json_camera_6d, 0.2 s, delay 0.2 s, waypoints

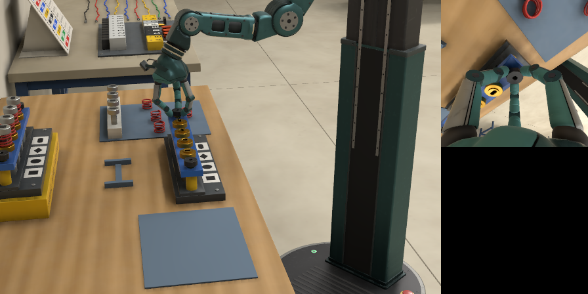R -119 -101 1943, 12 89 45, 90 -29 34, 25, tips 0 -20 152, 18 10 152, -19 11 152. Base. Camera 1627, -1 -92 -40
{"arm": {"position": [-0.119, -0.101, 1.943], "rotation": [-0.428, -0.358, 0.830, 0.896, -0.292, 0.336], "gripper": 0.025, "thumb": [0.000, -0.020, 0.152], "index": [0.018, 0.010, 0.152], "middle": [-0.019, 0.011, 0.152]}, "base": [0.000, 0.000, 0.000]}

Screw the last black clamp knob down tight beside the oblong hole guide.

{"arm": {"position": [-0.118, -0.102, 1.943], "rotation": [-0.821, -0.219, 0.528, 0.566, -0.442, 0.696], "gripper": 0.029, "thumb": [0.000, -0.022, 0.152], "index": [0.019, 0.011, 0.152], "middle": [-0.020, 0.012, 0.152]}, "base": [0.000, 0.000, 0.000]}
